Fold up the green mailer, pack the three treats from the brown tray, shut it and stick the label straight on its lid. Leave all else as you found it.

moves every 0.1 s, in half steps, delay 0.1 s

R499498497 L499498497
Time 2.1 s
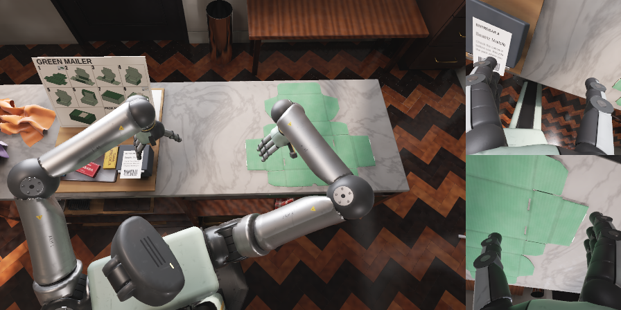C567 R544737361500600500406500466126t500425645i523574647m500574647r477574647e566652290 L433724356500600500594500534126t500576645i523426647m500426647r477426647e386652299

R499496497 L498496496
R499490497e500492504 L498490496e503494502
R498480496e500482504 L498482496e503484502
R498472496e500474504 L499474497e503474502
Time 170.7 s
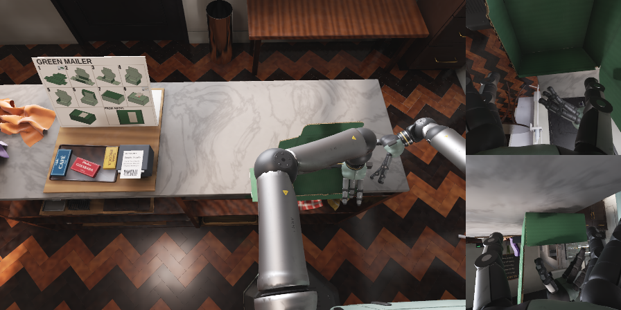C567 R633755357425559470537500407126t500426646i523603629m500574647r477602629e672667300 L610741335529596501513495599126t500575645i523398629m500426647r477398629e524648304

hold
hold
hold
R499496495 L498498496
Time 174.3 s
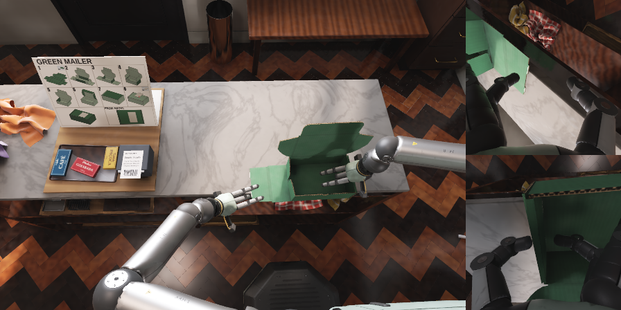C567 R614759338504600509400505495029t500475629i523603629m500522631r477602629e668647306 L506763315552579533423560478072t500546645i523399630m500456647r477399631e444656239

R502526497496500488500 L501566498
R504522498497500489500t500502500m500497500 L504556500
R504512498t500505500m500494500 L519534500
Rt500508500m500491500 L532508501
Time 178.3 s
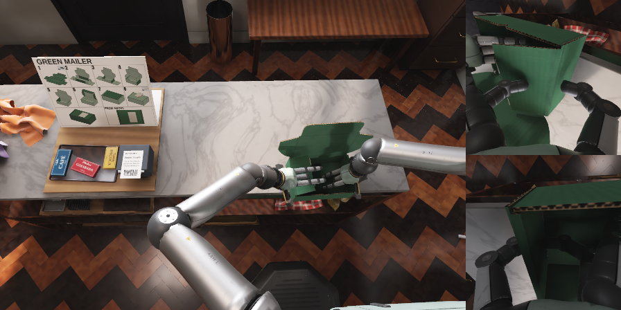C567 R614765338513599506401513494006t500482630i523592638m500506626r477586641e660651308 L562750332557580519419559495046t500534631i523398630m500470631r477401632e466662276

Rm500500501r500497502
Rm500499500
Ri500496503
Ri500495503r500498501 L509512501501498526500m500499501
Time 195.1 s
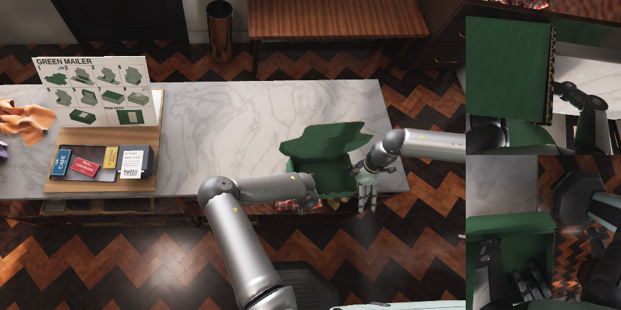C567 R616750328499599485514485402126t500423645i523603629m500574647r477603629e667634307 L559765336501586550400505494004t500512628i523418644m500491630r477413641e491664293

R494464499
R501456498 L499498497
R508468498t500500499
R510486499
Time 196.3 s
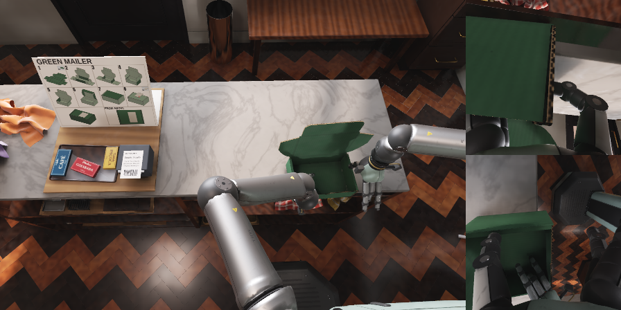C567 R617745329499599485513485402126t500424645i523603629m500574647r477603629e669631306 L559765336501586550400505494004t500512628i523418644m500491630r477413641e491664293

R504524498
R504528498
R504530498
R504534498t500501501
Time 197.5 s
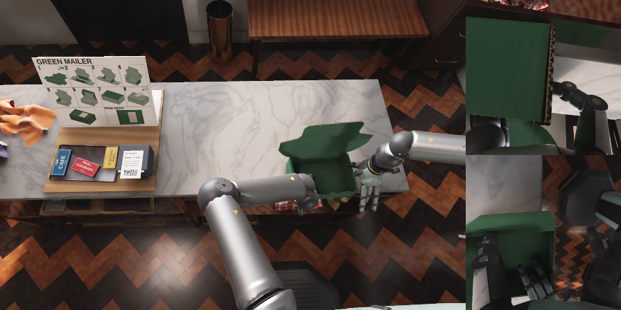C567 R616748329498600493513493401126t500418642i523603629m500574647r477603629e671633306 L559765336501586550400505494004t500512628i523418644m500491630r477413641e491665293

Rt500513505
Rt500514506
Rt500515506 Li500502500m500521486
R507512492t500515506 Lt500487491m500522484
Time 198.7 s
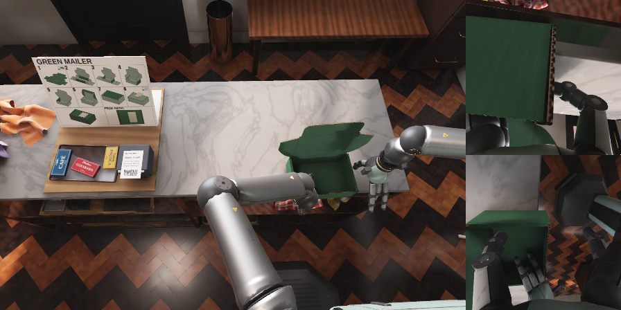C567 R619739328496600492515493401115t500434646i523603629m500567647r477603629e677626303 L559765336501586550400505494004t500512628i523421644m500491630r477413641e491664293

R489502522509584505500t500507499m500489499
R490502520509584505500t500507499m500489499
R491502518510582506500t500506500m500489500
R494506517508578507500t500507499m500489498
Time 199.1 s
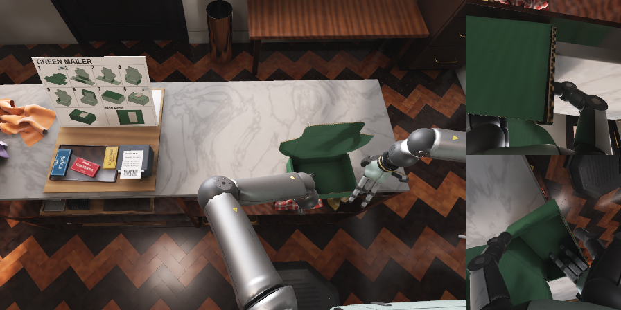C567 R617739332491599504455499411094t500441645i523603629m500553646r477603629e682631301 L559765336502587550400505494004t500512628i523421644m500491630r477413641e491664293

R496514519504572509500t500507500m500489494e496524502
R495518520501568510500t500508500m500488489
R495520520501568510500t500508499m500489486
R497520521501568510500t500509496m500490490
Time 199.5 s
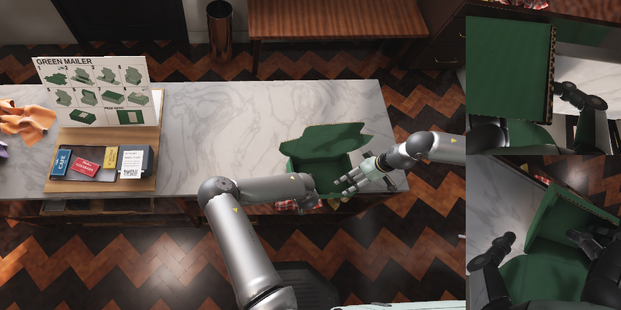C567 R616742337490599513415498448073t500448645i523603629m500539641r477603629e683636301 L559765336501586550400505494004t500512628i523421644m500491630r477413641e491664293

R498520520501566510500t500509493m500490494
R498524515504546505500t500509490m500490498
R498534508507520500500t500510487m500494499
R500538504508504498500t500510490m500496500
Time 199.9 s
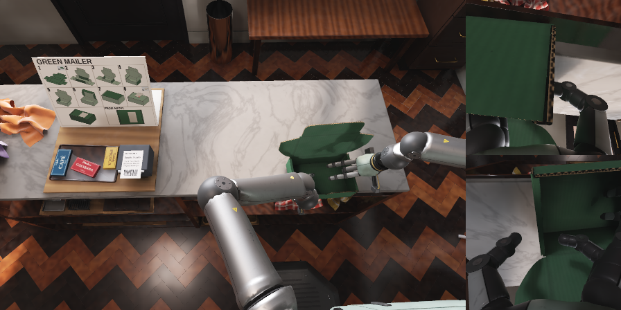C567 R615747342491598518401492491050t500459640i523603629m500527631r477603629e682643301 L559765336502586550400505494004t500512628i523421644m500491630r477413641e491664293

R500538504507500497500t500509493m500498500e485520505
R500534504507500497500t500507497e483516506
R499532502507500500500t500506500e489516503
R500534500t500496503m500499499e496520500
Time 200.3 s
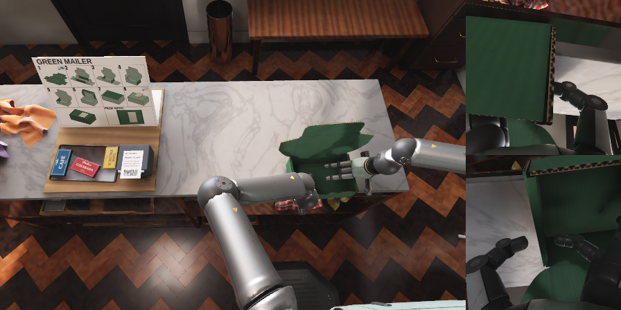C567 R615755344493597523400495493035t500470628i523603629m500523631r477603629e679647302 L559765336502586550400505494004t500512628i523421644m500491630r477413641e491664293

R501534498504502500500t500502501m500499500
R502520497504502500500t500505500m500496500
R500506496t500507499m500495500
R499500497t500506499m500495500
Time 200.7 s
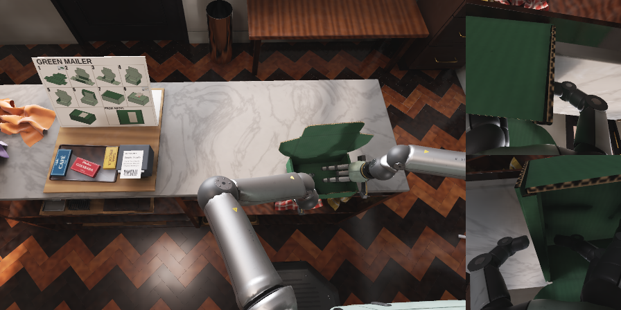C567 R616762344493596527400495494032t500472630i523603629m500522631r477603629e679651302 L559765336502586550400505494004t500512628i523421644m500491630r477413641e491664293

Rt500505499m500495500
Rm500495500
Rt500503500m500495500
Rt500504500m500495500
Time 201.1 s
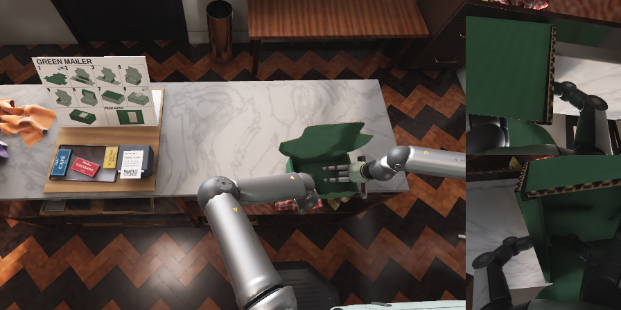C567 R616762344493596527400495494020t500478629i523603629m500516631r477603629e679651302 L559765336502586550400505494004t500512628i523421644m500491630r477413641e491664293

Rt500504500m500495500
Rt500505500m500495500
Rt500505500m500495500
Rt500505500m500501500
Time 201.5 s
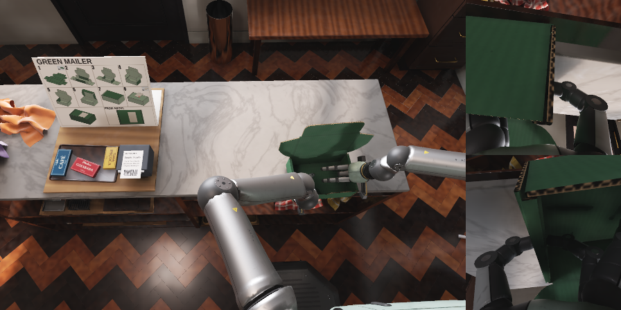C567 R615762344493596527400494494011t500482629i523603629m500511631r477603629e679651302 L559765336502586550400505494004t500512628i523421644m500491630r477413641e491664293

R501498498t500505499m500501499
Rt500501498m500497498
Rt500506495i500496503m500486492r500496504
Rt500510493i500494505m500478486r500494505
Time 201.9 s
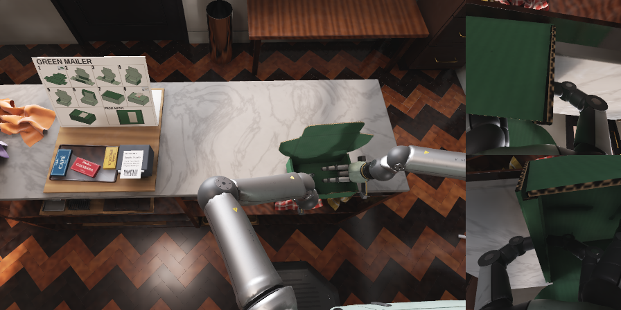C567 R616762344493596527400495494008t500486629i523603629m500511631r477603629e679651302 L559765336501586550400505494004t500512628i523421644m500491630r477413641e491664293

Rt500513491i500494505m500476483r500494505
Ri500494505r500494505
Rt500514491i500494505r500494505
Ri500493505m500477483r500493505
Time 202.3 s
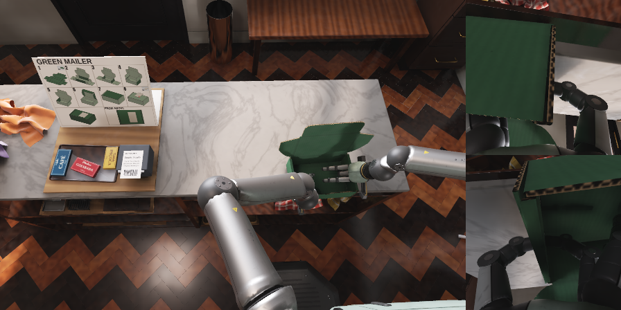C567 R615762344493596527400495494004t500486628i523596634m500508630r477597634e679651302 L559765336502586550400506494004t500512628i523421644m500491630r477413641e491664293

Ri500493504r500493505
Ri500493504
Ri500493504r500495503
Ri500493504
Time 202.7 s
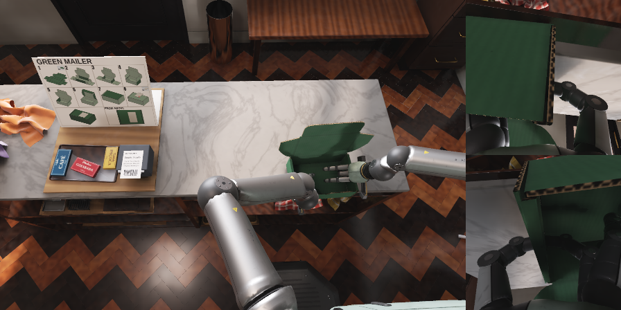C567 R615762344493596527400494494004t500486629i523588640m500508630r477590639e679651302 L559765336502586550400505494004t500512628i523421644m500491630r477413641e491664293

R501486498i500493504 L499488497
R501470498i500494503r500497502 L499472497
R489464510 L490464508
R474470524500502500500 L476468525
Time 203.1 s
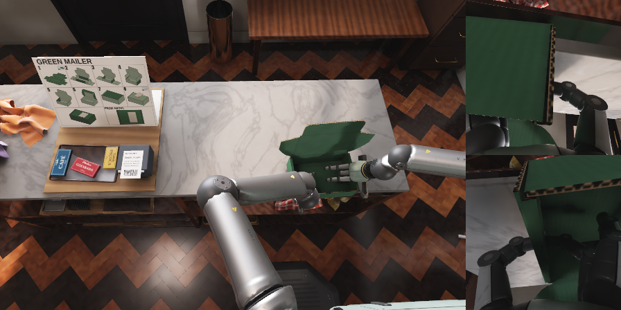C567 R616759344493596527400495493004t500486629i523581644m500508630r477586642e680650302 L559762336502586550400506494004t500512628i523421644m500491630r477413641e490663293

R467474536500504500500 L467472536500502500500
R466474538 L463472538500504500500e479468497
R479480527i500499500r500501499 L476480525
R494488510501502498500 L490490508
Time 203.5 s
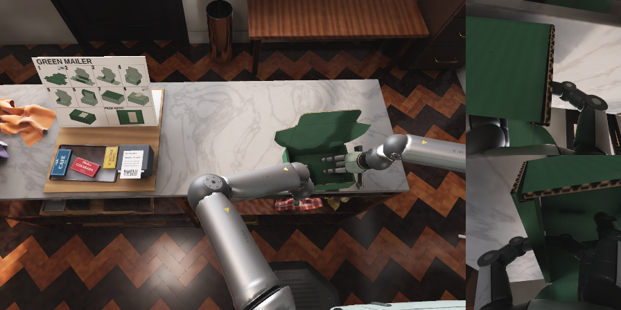C567 R609754351493596527400494495004t500486629i523579645m500508630r477584643e673648304 L553756343502587550400506495004t500512628i523422644m500490630r477413641e485657292

hold
Rr500498501
hold
R501500498 B500503500
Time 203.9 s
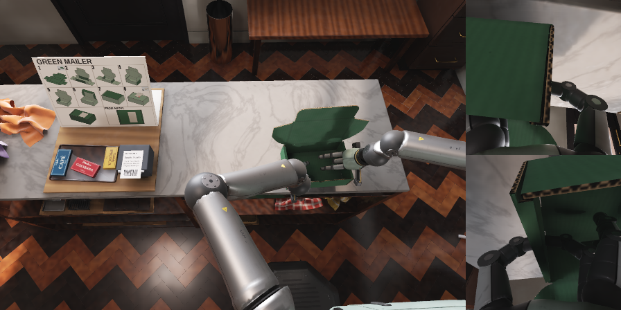C567 R608752353494596527400495495004t500486629i523578645m500508630r477585642e672647305 L552755345502586550400506495004t500512628i523422644m500490630r477413641e485656292

B501510500
B502519500
B503529500
L490500497 B504538500
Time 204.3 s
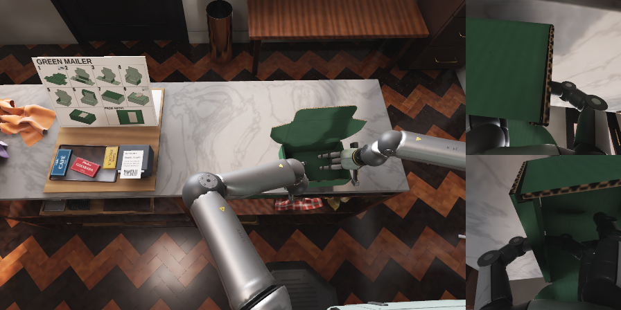C567 R604753353493596527400494495004t500486629i523578645m500508630r477583643e664647306 L547755345502586550400505495004t500512628i523422644m500490630r477413641e477656292

B505545500
B505551500
B506556500
B506561500
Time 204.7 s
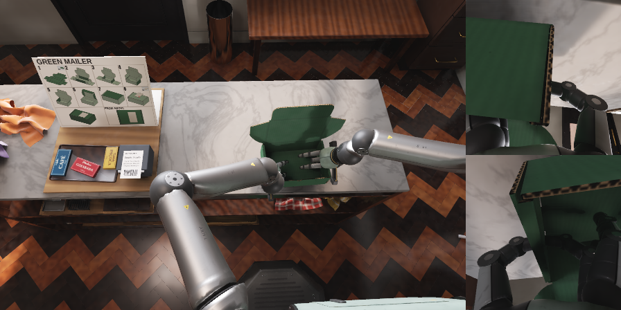C567 R585753354494596527400495495004t500486629i523578645m500508630r477583643e648647306 L528755346502587550400505495004t500512628i523422644m500490630r477413641e461656293

B506564500
B507567500
B507568500
B507569500
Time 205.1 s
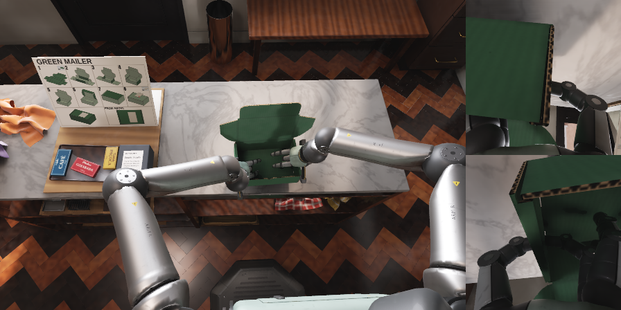C567 R557753355494596527400495495004t500486629i523578645m500508630r477583643e620647308 L501755348502586550400505495004t500512628i523422644m500490630r477413641e433656295

B507566500
B507564500
B506560500
B505555499
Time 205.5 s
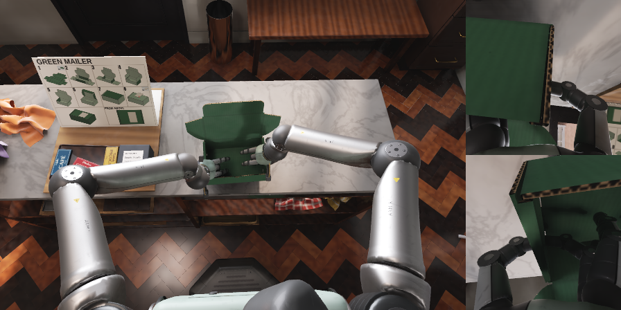C567 R527753357494596527400495495004t500486629i523578645m500508630r477583643e591647310 L471755349503587550400506495004t500512628i523422644m500490630r477413641e404656296

B505547500
B504541500
B503533500
B503525500
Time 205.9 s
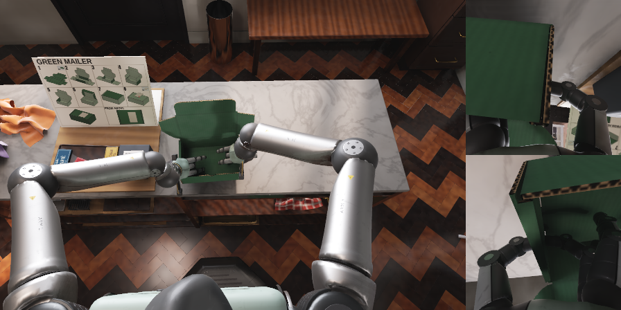C567 R503753358494596527400495495004t500486629i523578645m500508630r477583643e566647311 L447755351503587550400506495004t500512628i523422644m500490630r477413641e379656298

B502516500
hold
hold
hold
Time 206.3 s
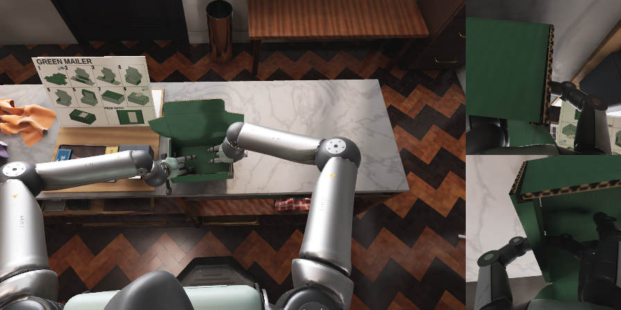C567 R498753359494596527400495495004t500486629i523578645m500508630r477583643e562647311 L441755351503587550400506495004t500512628i523422644m500490630r477413641e375656298

hold
hold
hold
hold
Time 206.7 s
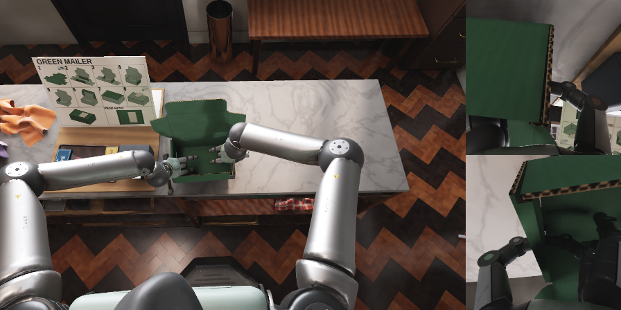C567 R499753359494596527400495495004t500486629i523578645m500508630r477583643e562647311 L443755351502587550400505495004t500512628i523422644m500490630r477413641e375656298

hold
hold
R502524497500500500500 L502524501
R501548494 L501546503
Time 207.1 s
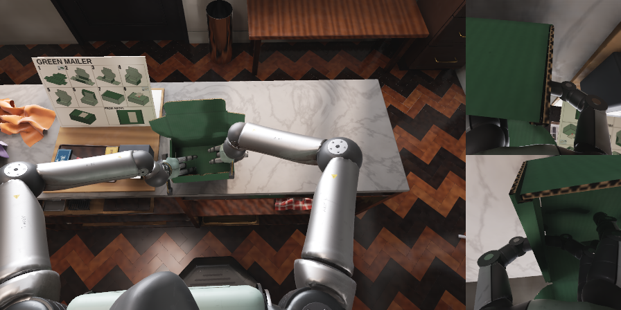C567 R498753359494596527400495495004t500486629i523578645m500508630r477583643e561649311 L442755351502586550400506495004t500512629i523422644m500490630r477413641e375657298

R500542496 L500540500
R499522497 L498522499
R500514496 L498516496
R500512496t500511494m500482488r500499500 L499512495t500490493m500518488r500499499
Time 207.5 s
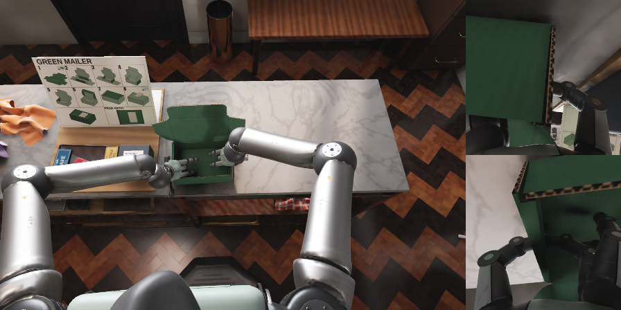C567 R499761358494596527400495495004t500486629i523578645m500508630r477583643e560652311 L442763352502587550400505496004t500512629i523422644m500490630r477413641e376661298

R502508497t500504498m500493496 L499506497t500496498i500501500m500507497r500499500
Rt500499500m500499500r500501500 Lt500501500i500499500m500501500
Rm500501500r500501500 Li500500501m500499500r500499499
Rt500498500 Lt500501500i500500501
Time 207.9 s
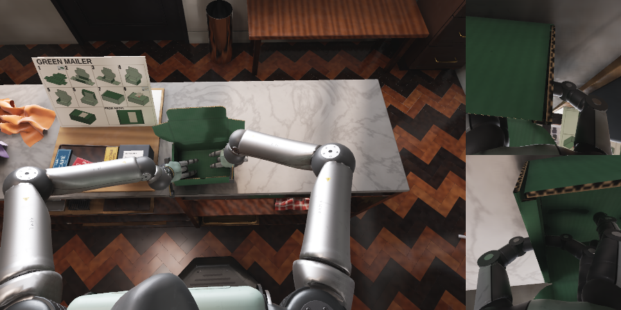C567 R498763358494596527400495495005t500486629i523578645m500508630r477582643e560654311 L442765351503586550400505496005t500512629i523422644m500490631r477414642e376662297

Rm500501500 Lt500501500i500501500m500499500
R501500498t500496500m500502500 Lt500503500i500498499m500497500r500498499
Rt500493500i500508496m500509500r500506496 Lt500508501i500495497m500493500r500495497
Rt500491501i500514493m500513499r500513491 Lt500511500i500488494m500488499r500489493
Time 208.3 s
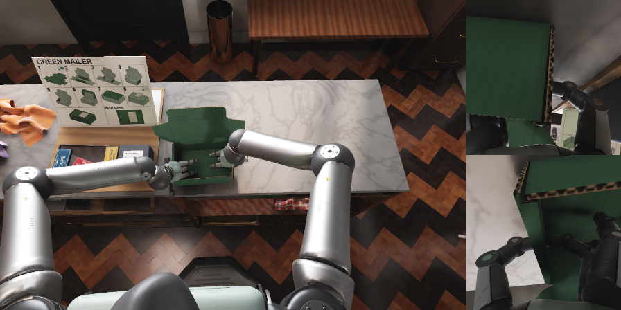C567 R499763358494596527400495495010t500483629i523578645m500511631r477583644e560654311 L442765351503587550400506496010t500515629i523420644m500487631r477412641e376662297

Rt500490500i500514492m500515499r500514490 Lt500511500i500480487m500488499
Rt500494500i500513491m500508500r500512491 Lt500507500i500484489m500493500
Rt500497500i500512491r500509493 Li500488491r500496496
Rr500507495 Li500494495r500496497
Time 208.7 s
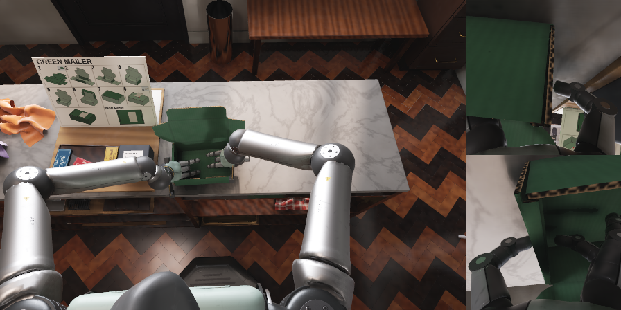C567 R499763358494596527400495495032t500475629i523592637m500524630r477596635e560654311 L442765351502587550400505496030t500524629i523404635m500476630r477404635e376662297

Li500496497
R501494498i500503497 L499492497498500499500r500495496
R500468496497498505500 L501462494491504495500t500504500m500496500e489472503
R500438496492496509500 L501428491482506491500t500507500m500493500r500496496
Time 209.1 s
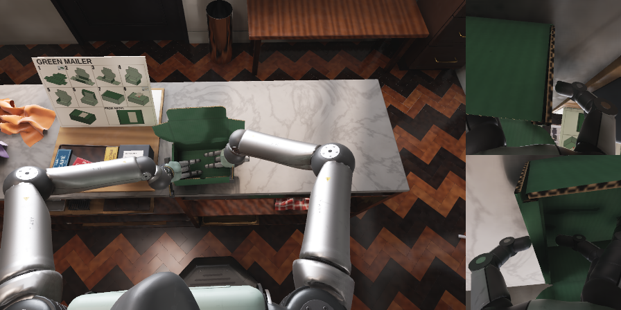C567 R499763358494596527400495495033t500474629i523601630m500524630r477602629e560654311 L442765351503587550400506496032t500526629i523397629m500476630r477402633e376662297

R503422495491496511500e528458496 L501410491478508489500t500510503m500490503r500497497
R510424492491496511500e536456491 L496410491477510491500t500501500m500499500r500497497
R532450482495496509500 L483430485481516500500t500501500m500499500r500497498
R555474475496498507500 L468448479484522507500t500503501m500498501
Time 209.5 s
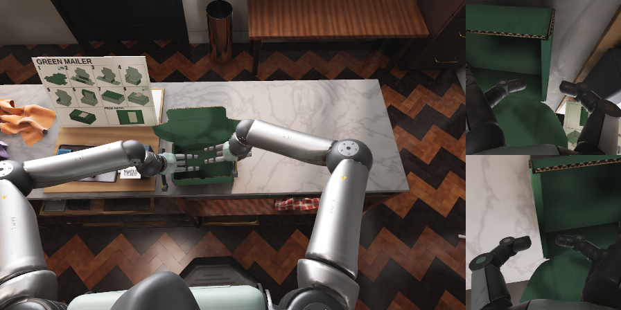C567 R500748357486597521401487493033t500474629i523602629m500524630r477602629e568645309 L442748349512592537401512501047t500533630i523397629m500468632r477401632e370650297

R568486473499498506500 L463458476488526509500t500508507m500493507r500497497
R569484474500498507500 L461458476487528511500t500511511m500491510
R569482471499500506500 L460458474487528511500t500511513m500492512
R563482473500500504500e555486458 L463460473488524509500m500492509
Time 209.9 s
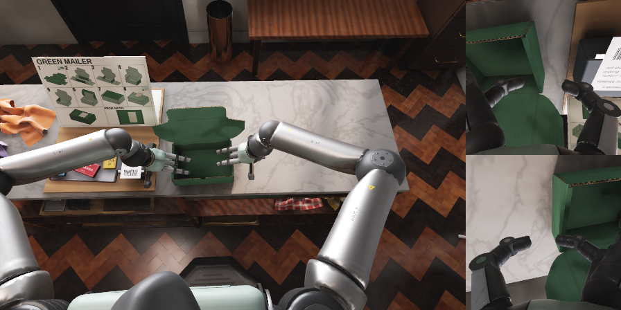C567 R513744352481596520402482491033t500474629i523602629m500524630r477602629e584643301 L434738345511596525402507518057t500538635i523397629m500463637r477398630e365642294

R538490483 L475476483491514507500
R510494495
L497500501m500500501
L497500501500500500500t500499500
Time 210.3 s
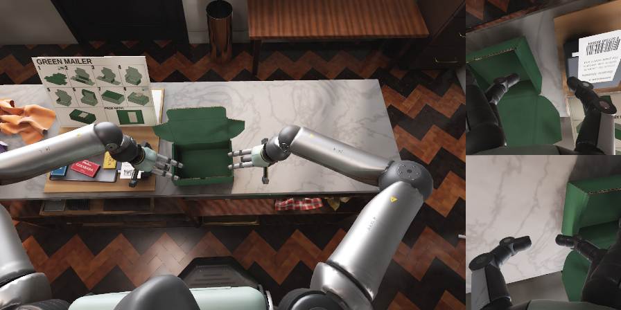C567 R522741348479596520402480491033t500474629i523602629m500524630r477602629e592641294 L429733341509598518404504529073t500546645i523397629m500455646r477397629e363638293

Lt500499500
L500498496t500501500
hold
Lt500505501i500504503m500496501r500504503
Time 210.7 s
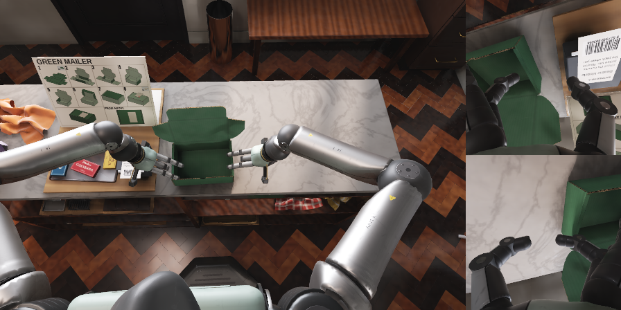C567 R521741348479596520402480491033t500474629i523602629m500524630r477602629e592641294 L429733341509598518405504529072t500546645i523397629m500456647r477397629e363638293

Lt500513503i500512509m500486502r500513510
Lt500522502i500521514m500478502r500522515
Lt500525500i500523514m500478500r500524515
Lt500518498i500519510r500519510
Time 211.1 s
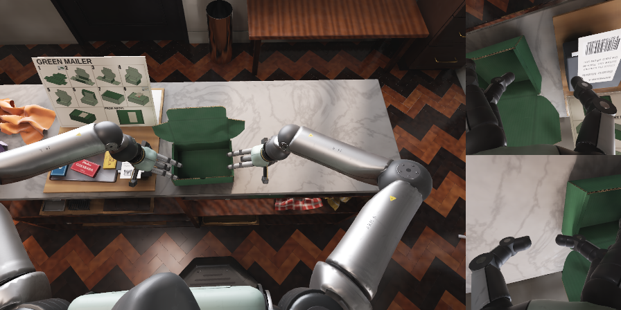C567 R521741348479596520402480491033t500474629i523602629m500524630r477602629e592641294 L429733341509598518404504529095t500556647i523407637m500444649r477407637e363638293

Lt500511498i500511505m500490498
Lt500505498
hold
L497498498502506501500t500500499i500502500m500501499r500502500
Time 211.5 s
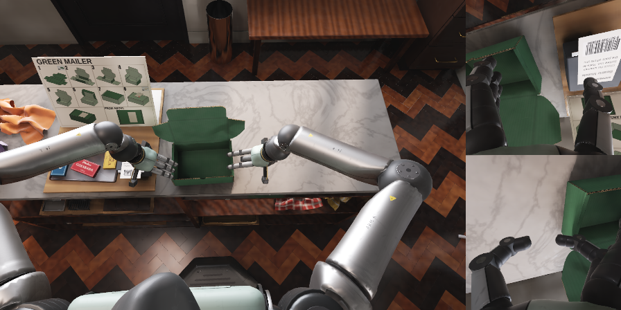C567 R521741348479596520402480491033t500474629i523602629m500524630r477602629e592641294 L429733341509598518404504529126t500574646i523425646m500427647r477426647e363638293

L478494501501532505500t500496499i500506500m500505499r500505500
L458490503502560508500t500492500i500509500m500508500r500508500e483476485
L449490504501574510500t500490500i500510500m500510500r500510500e481476484
L451490503501576510500t500490500i500510500m500510500r500511500e485482486
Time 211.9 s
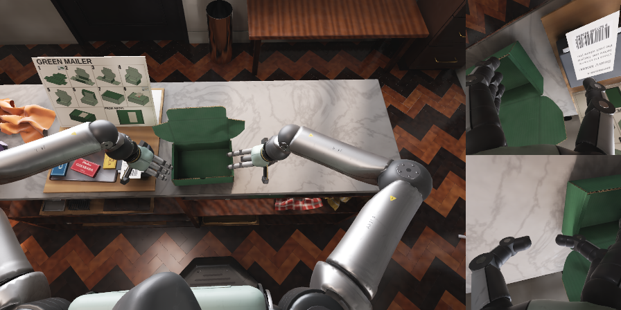C567 R522741348479596520402480491033t500474629i523602629m500524630r477602629e592641294 L424732342510598516414500552122t500571645i523431647m500431647r477431647e360635291

L450490502503578511500t500492500i500511500m500511500r500511500e488480488
L454490503503574511500t500493500i500511500m500511500r500511500
L453488504503576511500t500494500i500511500m500511500r500511500
L454492503502576513500t500494500i500511500m500511500r500511500
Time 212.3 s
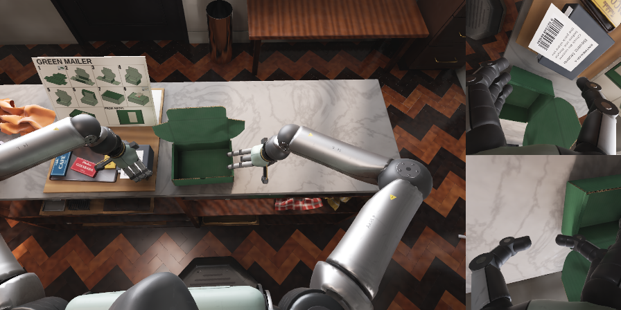C567 R521741348479596520402480491033t500474629i523602629m500524630r477602629e591640295 L414730343510599512457494590099t500561646i523444647m500444647r477444647e357630287

L453490504503576511500t500493499i500504500m500504500r500509500
L454490503503576511500t500492499i500504500m500504500r500504500
L451488503503576511500t500491499i500504500m500504500r500503500
L448492501500570512500t500499500i500501500m500501500r500500499e502478497
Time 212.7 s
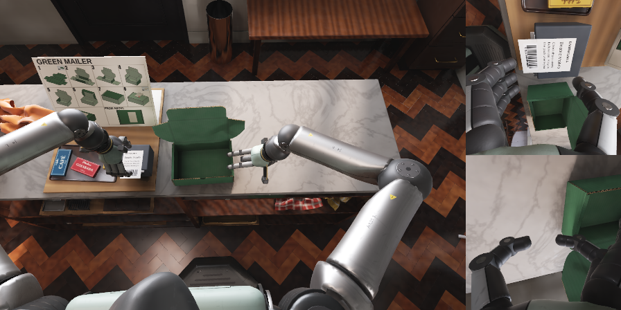C567 R521741348479596520402480491033t500474629i523602629m500524630r477602629e591640295 L403728344508599508513491599083t500554645i523453647m500452647r477455647e355627285

L428506503499540509500t500495501i500505500m500505500r500506500e499492495
R501498498499500502500 L410522507497510505500t500501500i500501500m500501500r500501500e488508488
L400528508496496502500t500496500
L400530508496492502500t500496500i500502500m500502500r500501500e488532493
